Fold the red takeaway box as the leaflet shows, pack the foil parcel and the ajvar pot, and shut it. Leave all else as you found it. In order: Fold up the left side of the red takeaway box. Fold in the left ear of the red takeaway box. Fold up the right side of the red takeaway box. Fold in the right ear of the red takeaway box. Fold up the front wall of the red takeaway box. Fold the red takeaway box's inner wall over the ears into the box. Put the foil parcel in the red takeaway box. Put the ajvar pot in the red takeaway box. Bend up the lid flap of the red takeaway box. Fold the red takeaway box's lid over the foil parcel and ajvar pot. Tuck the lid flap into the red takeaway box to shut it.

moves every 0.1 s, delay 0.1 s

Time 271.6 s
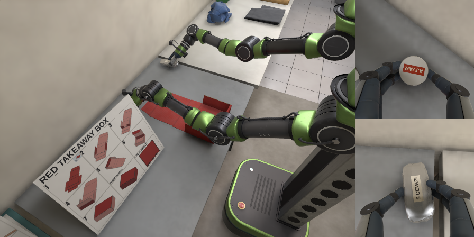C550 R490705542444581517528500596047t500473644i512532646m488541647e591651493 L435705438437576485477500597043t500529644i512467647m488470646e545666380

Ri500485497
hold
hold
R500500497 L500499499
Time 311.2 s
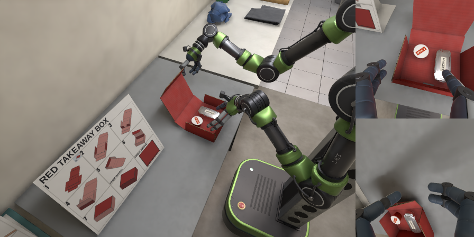C550 R515685486477595480572530563048t500467629i512532631m488532630e612660464 L545683410441579517536507593115t500567646i512434647m488434647e618671323

R492494485505511480500 L543508509520504510500
R492494481505512480500 L530515507515503507500
R492494479505512480500 L516522504
R492493478505512480500 L505520502
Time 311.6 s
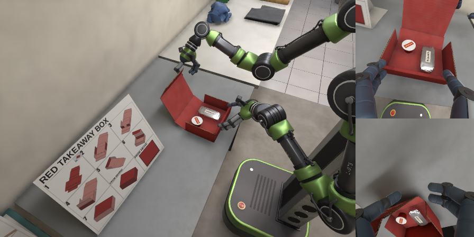C550 R513683482497599487584509554048t500467629i512532631m488532630e604655463 L557686413435568533540493592116t500567646i512434647m488434647e623665303

R493494478504511481500 L501513501
R495495484503508486500
hold
R500499496
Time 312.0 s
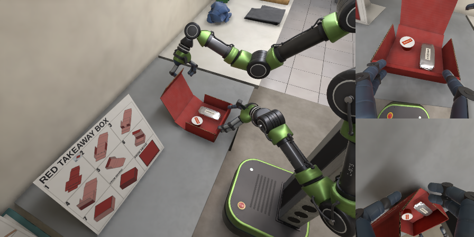C550 R511681476515598491589490544048t500467629i512532631m488532630e596650460 L558690414435567535540492591116t500567646i512434647m488434647e623664301

hold
hold
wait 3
R501502500
hold
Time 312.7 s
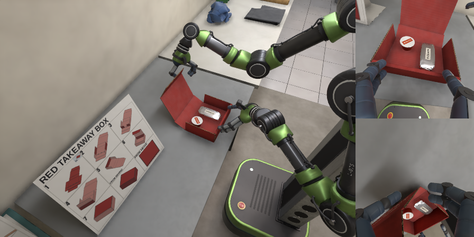C550 R511681475517598491590489543048t500467629i512532631m488532630e595650460 L558690414435567535540492591116t500567646i512434647m488434647e623664301

hold
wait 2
L500502500t500492500i500508500m500508500
L499503499t500488500i500512500m500511500
L499506499t500489500i500511500m500511500
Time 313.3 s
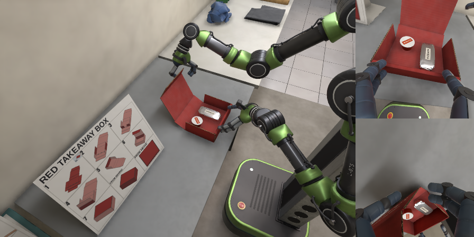C550 R511681475517598491589489543048t500467629i512532631m488532630e595650460 L558690414435567535540492591112t500565646i512436647m488435647e623664301

R501500499 L499509499t500489500i500511500m500511500
R505496497 L500512500t500497500i500503500m500502500
R510492493 L501513500t500485500i500512500m500511500
R519488487502500503500 L501513500t500472497i500523499m500521499
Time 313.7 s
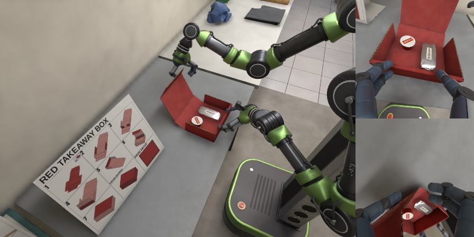C550 R511681475517598491590489543048t500467629i512532631m488532630e595650459 L557692414434567535540492591087t500552646i512448646m488448647e624663301

R527486482504500505500 Lt500461492i500532497m500529497
R536488478505499509500 L502512500t500470493i500530498m500522497
R540491477506498512500 Lt500489498i500517500m500509499
R542498477506496516500 Lt500502501i500497501m500500501
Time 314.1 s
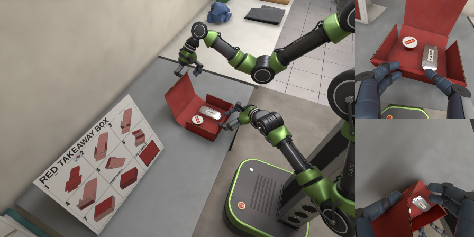C550 R519677470511599494590492543048t500467629i512532631m488532630e602656456 L557692414433566535539491592042t500528643i512469645m488467645e623663301

R540503477506494518500 Lt500510503i500487502m500494501
R535510480506491520500 Lt500513503i500487502m500492502
R528515484506489520500 Lt500515502i500486501m500490501
R522519488506488520500 Lt500516502i500486501m500491500
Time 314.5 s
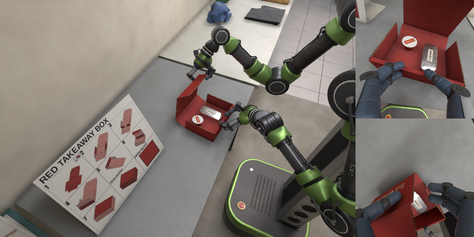C550 R531677463492600501587506548048t500466629i512532631m488532630e621667448 L557692414434566536539490591043t500528643i512470645m488465646e624663301

R516521490506487519500 Lt500514502i500485501m500494500
R512522492505486518500 Lt500511501m500496500
R507522494504485518500 Lt500510501i500485501m500497500
R504522496504484518500t500501501
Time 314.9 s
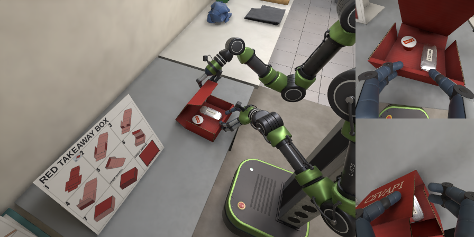C550 R536682460470595505577521561048t500467629i512532631m488532630e639672443 L557692414434566536541491591058t500537645i512469645m488456647e624663301

R503522498504484518500 Lm500498500
R500521499504483518500 Lt500508500i500485501
R498519500504483517500
R496518500504483517500
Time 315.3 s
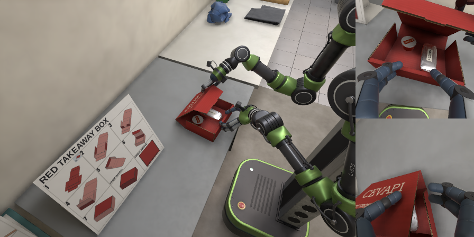C550 R537689459451587502559531574048t500467630i512532631m488532630e650673439 L557692414434566536541491591063t500541645i512467645m488454647e624664301

R495516501504484516500 Lm500499500
R496512501503488512500
hold
Rt500500499
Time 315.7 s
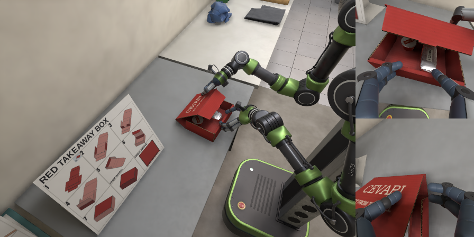C550 R535693459437578495539537584048t500467630i512532631m488532630e653673438 L557692414434566536541491591066t500544645i512467645m488453647e624664301

L502510498499500498500
hold
hold
hold
R497506502500496502500
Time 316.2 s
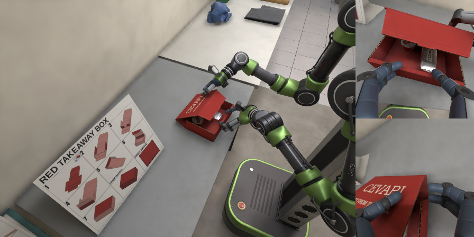C550 R535694459435576494536537586048t500467629i512532631m488532630e653673438 L557692414434566536541491591067t500544645i512467645m488453647e624664301

R494510504500492504500
R491514506500489506500
R490515507500488506500
R489515507500488507500
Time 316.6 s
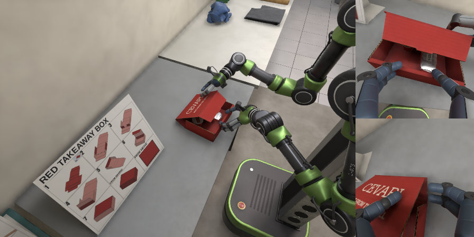C550 R533696460433573489527539588048t500467629i512532631m488532630e650673440 L557692415434566536541491591067t500544645i512467645m488453647e624664301

R489515507500488506500t500500501
R490515507500488506500
R491514506500489506500t500500501
R492514505500490505500
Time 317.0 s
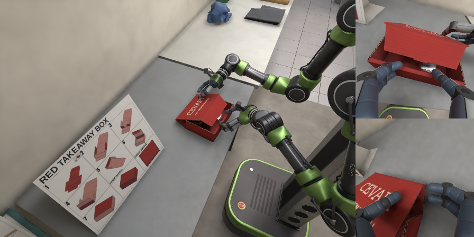C550 R530701462430568479512540591049t500466630i512532631m488532630e644673443 L557692415434566536541491591067t500544645i512467645m488453647e624664301

R493512504500492504500
R495508503
hold
Rt500502499
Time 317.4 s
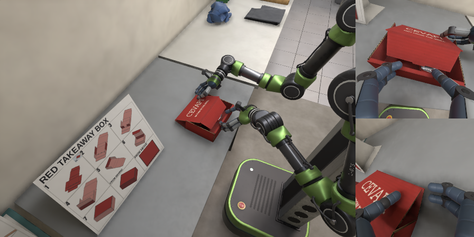C550 R528703463429565473503541591049t500466630i512532631m488532630e640672447 L557692415434566536541491591067t500544645i512467645m488453647e624664301

hold
hold
R499503499499497501500
R497503498497494502500
R494503494
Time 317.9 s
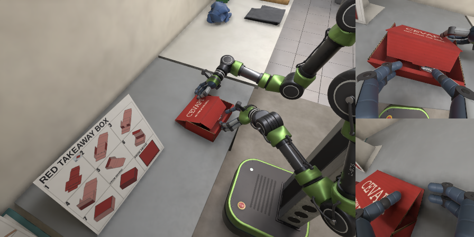C550 R527704463429564471501542591048t500467629i512532631m488532630e639672447 L557692415434566536541491591067t500544645i512467645m488453647e624664301

R491502489t500501500
R489501485
R489501483
R493500486501501500500
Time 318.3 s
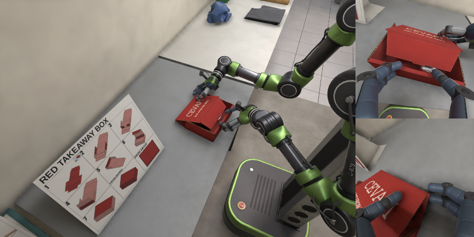C550 R525704460429563467497544590047t500468629i512532631m488532630e636671449 L557692415434566536541492591067t500544645i512467645m488453647e624664301

R497498491502501501500 L502508497
R500497495502501502500t500499501 L504502496
R502495497503500503500 L506495495498500499500
Rt500498501 L510492497492501501500
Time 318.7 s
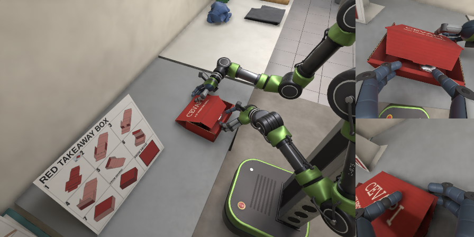C550 R523703457428563469497542591047t500468629i512532631m488533631e637671448 L557692414434566536541492591069t500545645i512463646m488453647e624664301

L513490499485502504500
Rm500498500 L515489501480503507500
L515491502477502508500t500502500i500498500m500499500
Rm500498499 L515493505476501509500
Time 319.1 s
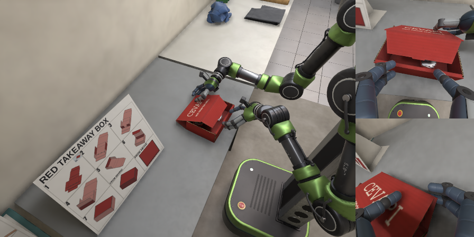C550 R524702457428562470497541591048t500467630i512532631m488533631e638671447 L561689414432568527543508590077t500548645i512453646m488453647e619665301

Rm500498499 L514497508476499509500t500501500
L513500511476498509500
L511502514477497509500
L510503515478498509500
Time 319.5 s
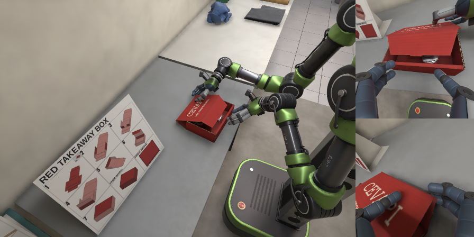C550 R524702457427562470497541591049t500467630i512532631m488533631e638671447 L565688416425565509541536584080t500549645i512452646m488452647e609669312

L508503515480500508500
L503502511483507505500
Rm500497499 L498501508487515502500
Rm500497498 L494500506490521499500
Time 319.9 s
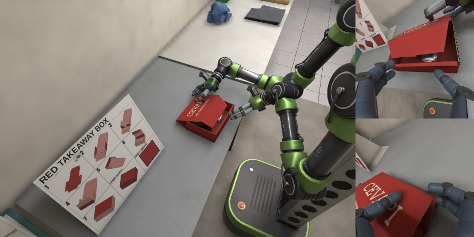C550 R524702457427562469497541591049t500466630i512532631m488532631e638671447 L567688420420559497539556573080t500549645i512452646m488452647e606672326

L493501506492523498500
L492501506493524498500
L493501506493524498500
Rt500500499 L493500506494525499500
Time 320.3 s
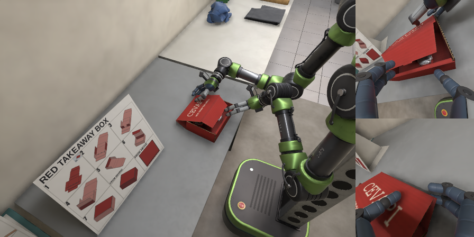C550 R524702457427562469497541591048t500466630i512532631m488532630e638671447 L565688422422561511556562555080t500549645i512452646m488452647e607672326

L494500506495525499500
Rm500499499 L494500507495525499500
Rt500501500m500499499 L494501506495524499500
L496500505497517500500
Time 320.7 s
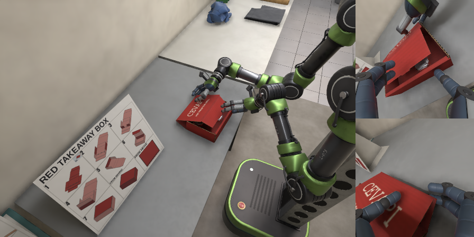C550 R524702457427562470497541591049t500466629i512532631m488532630e638671447 L563688425428564528569564534080t500549645i512452646m488452647e609672325

hold
hold
Rm500499500 L500501500500501500500
Rt500502501
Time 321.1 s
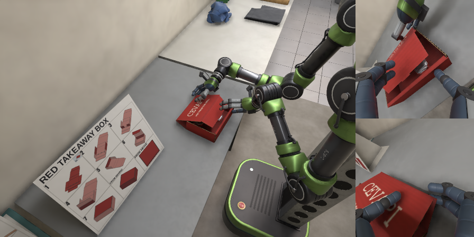C550 R524702457427562470497541591049t500466629i512532631m488532630e638671447 L562688426432564535573564524080t500549645i512452646m488452647e610672325

hold
hold
R501501497502501500500t500501500
R501501495504502499500 L500501499
R502499494506503500500 L500501499500499500500
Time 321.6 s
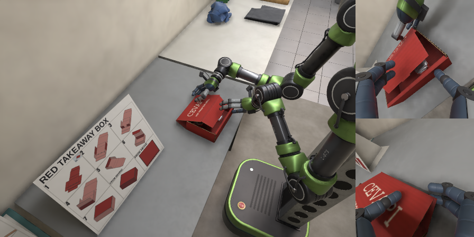C550 R524702457427562470497541591048t500467630i512532631m488532631e638671447 L562688426432564535573564524080t500549645i512452646m488452647e610672325

R504496494506502501500m500498499
R506494495505500504500m500497499
R508492495503497505500
R510492494502495506500t500499500m500496499 Lt500499501
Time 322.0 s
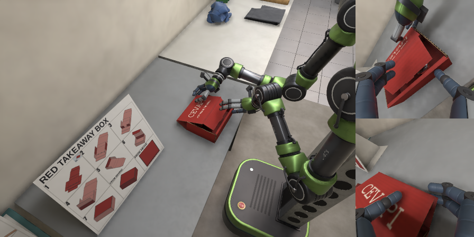C550 R524701455426563475498536593048t500468630i512532631m488534631e641672445 L562688426432564535573564524080t500550645i512452646m488452647e610672325

R511491494502493505500
R509494495501494504500
R506497497501496502500m500496498
Rm500495498 Lt500499500
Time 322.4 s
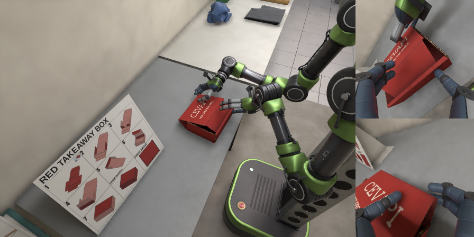C550 R527698454424559472491533594048t500467630i512532631m488533631e642672444 L562688426432565535573564524080t500550646i512452646m488452647e610672325

hold
hold
R504499497500497500500t500500499
R506497495500494501500m500495498 L499501499500499501500
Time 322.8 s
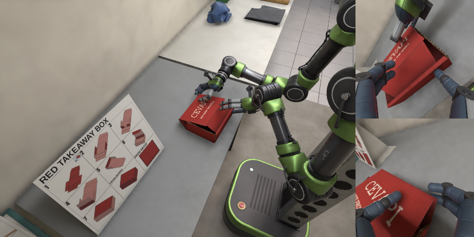C550 R527698454424558471489533594049t500467630i512532631m488533631e642672444 L562688426432565535573564524080t500549646i512452646m488452647e610672325

R509496493501492502500
R511495492501492503500 Lt500498500
R513494491502492503500m500494498
R514494491502493503500t500500501
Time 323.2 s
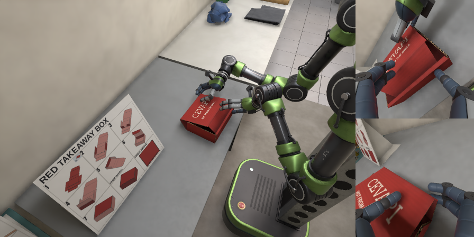C550 R529696452425557466482532593049t500467629i512532631m488533631e642672444 L562688426432564534573564524080t500550646i512452646m488452647e610672325

R511496493502495502500 Lt500498500
hold
hold
R502500498m500493498
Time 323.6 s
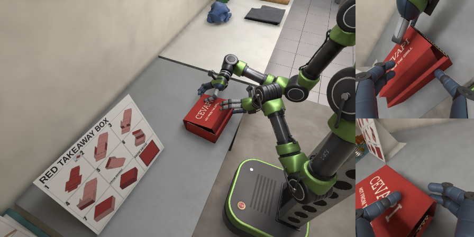C550 R533695450426556462475530592049t500466630i512532631m488533631e643672444 L562688425432564534573564524080t500550645i512452646m488452647e610672325

Lt500497500
hold
hold
R506499496500498501500
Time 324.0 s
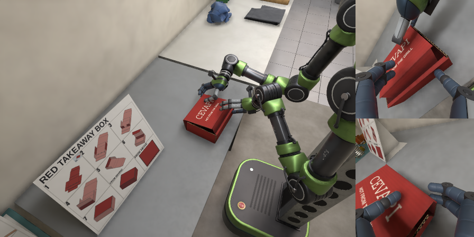C550 R533695450426556462475530592049t500466630i512532631m488533631e643672444 L562688425432564534573564524080t500549645i512452646m488452647e610672325

R510498494500496502500t500501500m500493498
R513498493500494503500
R513498493499493503500
R511499494499494502500m500492497
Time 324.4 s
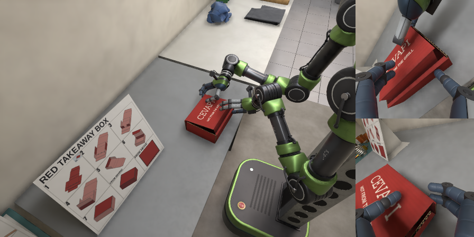C550 R535694449426554459471529591049t500467630i512532631m488533631e644673443 L562688425432565534573564524080t500549645i512452646m488452647e610672325

R509500495499496501500
hold
R504500498499499500500
L499501501
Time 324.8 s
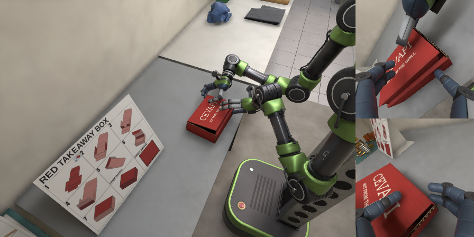C550 R537694447428552455466529589048t500467630i512532631m488533631e645673443 L562688425432565534573564524080t500550645i512452646m488452647e610672325

hold
hold
L497505500500501496500t500497501
L495510500500504491500
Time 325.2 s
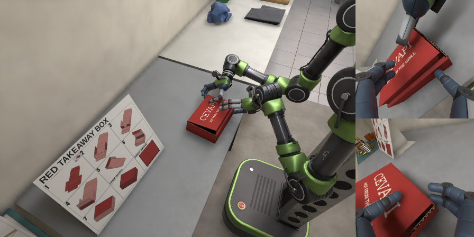C550 R537694447428552454465530589048t500467630i512532631m488533631e644673443 L562688425432565534573564524080t500549645i512452646m488452647e610672325

L494514500500505489500t500497501
Rm500491498 L494516500500505489500
L494516501500504491500
L495515501500504491500
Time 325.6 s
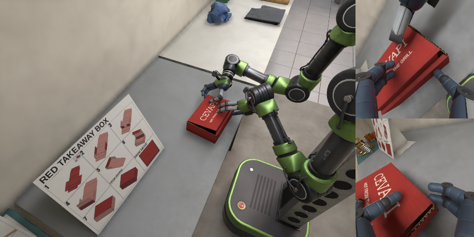C550 R537694447428552454465530589048t500467630i512532631m488532631e645673443 L561692425443573538582555519079t500548646i512452646m488452647e611672327

L495514502500503492500
Rm500491497 L495514502499503492500
L495513502499503492500t500499500
L495512502500503493500m500503500
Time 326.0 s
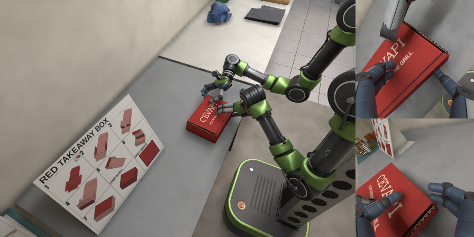C550 R537693447428552454465530589048t500467630i512532631m488533631e645673443 L560696426451578539587547515080t500548646i512452646m488450646e611673329

L496510501500502495500m500505501
Rm500491496
R501501498m500490496 Lm500509502
Lt500499500m500510502
Lm500511503
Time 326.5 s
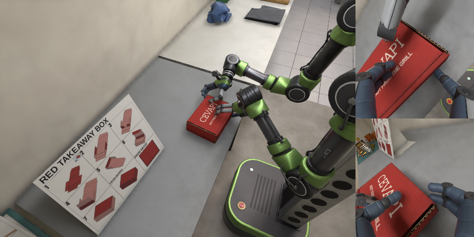C550 R537694447428552454465530589048t500467630i512532631m488533631e644672443 L560696426454579540589545513082t500549645i512452646m488446645e610673331

Rm500490496 Lm500512503
Lm500513503
Rm500489496 Lm500514503
R500501499m500489496 Lm500515502
R498501501m500489495 Lm500516502
R496500502 Lm500517502
R494500503 Lm500518502
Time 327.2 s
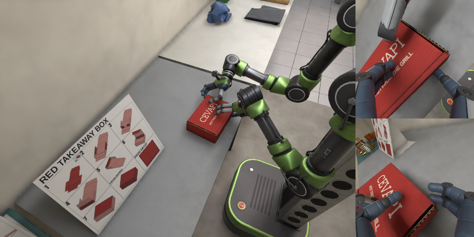C550 R537694447428552454465530589048t500467630i512532631m488532630e644673444 L560696426453579540588545513082t500549645i512452646m488447646e610673331

R493499504 Lm500519502
R492498505 Lm500519502
R493498505m500496499 L500508500500499499500m500520502
Rm500500501 L503503497501497504500m500521501
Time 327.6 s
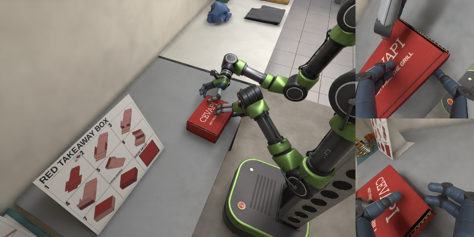C550 R535693449428552454465530589044t500467630i512532631m488524627e642672445 L560696426453579540588545514082t500550645i512452646m488448646e610673331

Rm500506503 L507497495501495508500m500521501
R499501500m500508504 L510491493502494510500m500522500
L511486493501495509500
Rm500504501 L509483495501496507500t500500501m500509499
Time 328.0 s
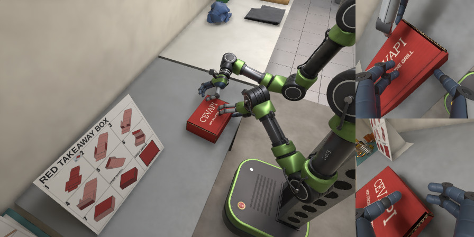C550 R534693449428552454465530589046t500467630i512532631m488529630e641672446 L561694425444574538583553518073t500548646i512452646m488464648e611672327

L506485497501498505500t500501500m500490499
R500501500 L503491498m500485499
Lm500485499
L501499499
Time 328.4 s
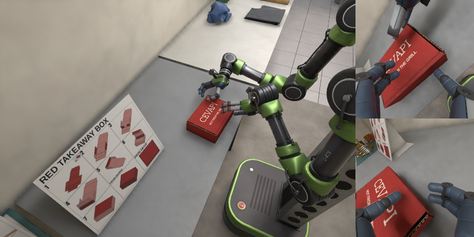C550 R534693449428552454465530589048t500467630i512532631m488532630e641672445 L563689423439570537579558520076t500549646i512452646m488458647e611672324

hold
Lm500498500
R501498501500501500500t500495505i500505505m500505506 L501499500500499501500
R502484505500506500500t500487516i500509514m500509515 L501489498499495506500
R504468511500512500500t500486514i500515514m500515514 L501478496497490512500
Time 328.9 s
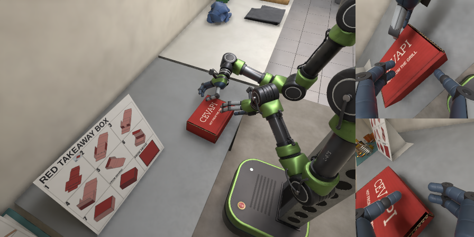C550 R534693449428552454466530589050t500466631i512533632m488533632e641672446 L563689423439570537579558521079t500549646i512452646m488452646e611672324

R508458522500516500500m500511509 L498471491496486516500
R513456532500518500500t500495502 L493468486496484518500
R516457539500518501500t500498501 L487469482496484519500
R517460540500517501500 L483470478496484519500
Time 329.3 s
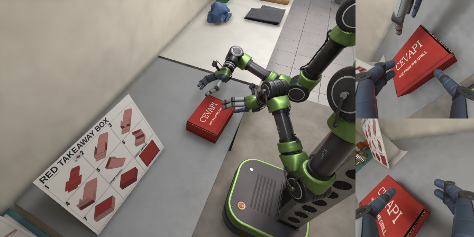C550 R536681456422553466479530593079t500452645i512548646m488548646e645673444 L562681421425561526567569527080t500549646i512452646m488452646e609672326

R513472529500513501500 L480472476495484519500
R508485516 L480474477496485518500
R503495506500503500500 L485481483497489514500
L492490490498493508500
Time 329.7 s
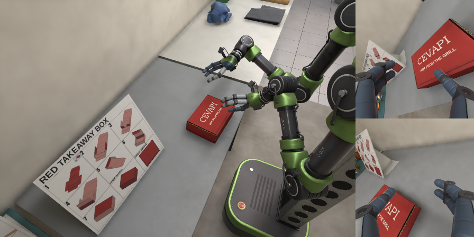C550 R540671466418552478494530595080t500451645i512548646m488548646e648673443 L556671413411545509545583534080t500549646i512452646m488452646e607673327

hold
hold
hold
hold
